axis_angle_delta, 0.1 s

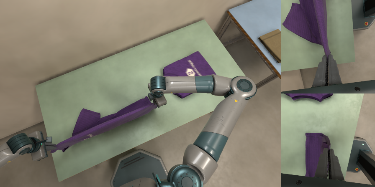R 448 -328 274, -1 0 -100, -100 1 1, 4. L 451 296 276, -1 0 -100, -100 0 1, 4. Base. Camera 214 -159 1234, 31 -11 -94, -41 -91 -3

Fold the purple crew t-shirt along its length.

right position: -2.1 0.0 -1.9; rotation: -0.10 0.99 0.06 1.3; gripper: 0.0
left position: -2.1 0.0 -1.9; rotation: -0.11 0.99 0.00 1.6; gripper: 0.0
base: 0.0 0.0 0.0
